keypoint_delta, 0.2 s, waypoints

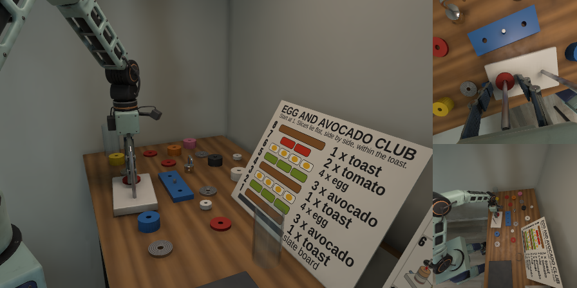R -244 393 861, 0 100 -1, 31 -1 -95, 67. Base. Camera 452, 0 34 94, 100 -1 0

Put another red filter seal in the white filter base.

R500500500499499505500499496
